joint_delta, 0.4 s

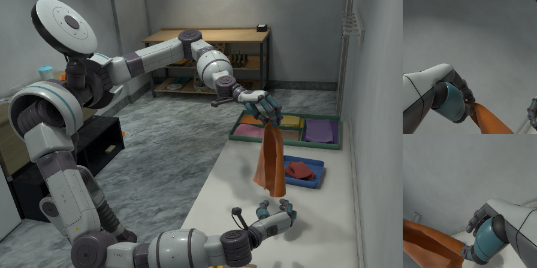R joints 46 31 -16 75 108 -54 13, 819 -203 238, -6 99 -16, 100 6 0, 33, tips 21 32 153, 30 84 154, 6 85 155. L joints 118 43 -109 110 -1 -29 102, 804 -12 448, 58 -41 -70, -58 40 -71, 0, tips 20 -52 151, 29 -69 154, 6 -68 153. Torso joints 530. Base. Camera 831 -1210 1024, -21 87 -45, 98 20 -7

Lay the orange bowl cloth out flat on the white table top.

R568474470425513408455503t500498500i500501500m500501500 Lt502494498i500505498m500500500 B500500500
